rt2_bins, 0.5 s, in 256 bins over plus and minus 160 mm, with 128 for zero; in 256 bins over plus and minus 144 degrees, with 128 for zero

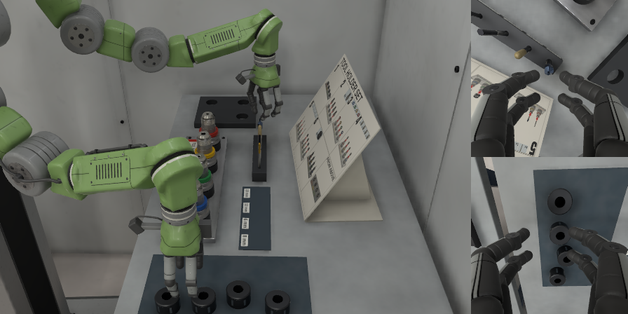R 431 -356 117, 0 0 -100, 6 100 0, 52, tips 18 -34 147, 18 34 147, -18 34 147, -18 -34 147. L 614 273 120, 0 0 -100, -49 87 0, 26, tips 18 21 146, 18 -21 147, -18 -21 147, -18 21 146. Base. Camera 532 -1003 812, 0 83 -55, 100 -1 -3

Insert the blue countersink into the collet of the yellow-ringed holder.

0 128 128 128 128 128 128 150 128 128 128 128 128 128 128 128 128 128 128 128 129 127 96 128 128 128 224 128 123 128 128 134 128 128 133 128 128 125 127 128 128 128
